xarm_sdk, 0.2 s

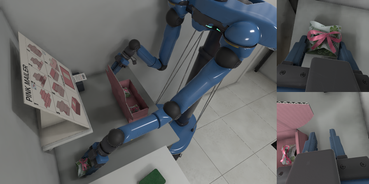R 489 -231 126, 67 1 -74, 1 -100 0, 30. L 813 257 34, 67 -1 -74, -2 -100 0, 68. Base. Camera 772 572 875, -35 -56 -75, -89 45 8
right.set_servo_cartesian([489.2, -230.7, 126.0, 180.0, -42.2, 0.8])
right.set_gripper_position(274)
left.set_servo_cartesian([812.5, 257.0, 34.4, -179.9, -42.1, -1.4])
left.set_gripper_position(616)
base.move(0.0, 0.0, 0.0)

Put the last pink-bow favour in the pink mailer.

right.set_servo_cartesian([488.8, -230.6, 126.2, 180.0, -42.2, 0.8])
left.set_servo_cartesian([771.7, 259.3, 40.0, -179.9, -42.1, -1.4])
left.set_gripper_position(569)
base.move(-0.1, 0.0, 0.0)
